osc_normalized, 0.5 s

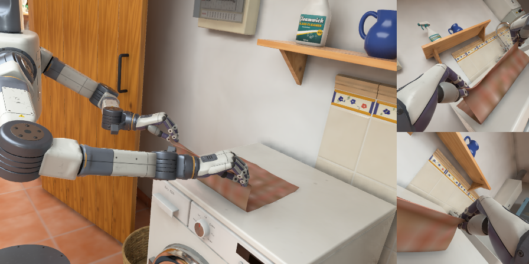R 651 -527 949, 76 -14 -63, 62 -12 77, 0, tips 12 44 125, 23 50 126, 3 52 127, -12 47 122, -28 49 110. L 554 -222 949, 71 -29 -64, -59 24 -77, 0, tips 16 -44 125, 23 -52 126, 4 -48 126, -12 -45 121, -28 -49 109. Base. Camera 203 -1236 1361, 37 87 -33, 93 -36 11

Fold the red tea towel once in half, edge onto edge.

[-0.279, -0.087, -0.324, -0.003, 0.005, -0.001, 1.00, 0.000, 0.000, 0.000, 0.000, 0.000, 0.000, 0.000, 0.000, 0.000, 0.000, 0.000, 0.000, 0.000, 0.000, 0.000, -0.278, -0.089, -0.322, -0.001, 0.011, -0.002, 1.00, 0.000, 0.000, 0.000, 0.000, 0.000, 0.000, 0.000, 0.000, 0.000, 0.000, 0.000, 0.000, 0.000, 0.000, 0.000, 0.000, 0.000, 0.000]
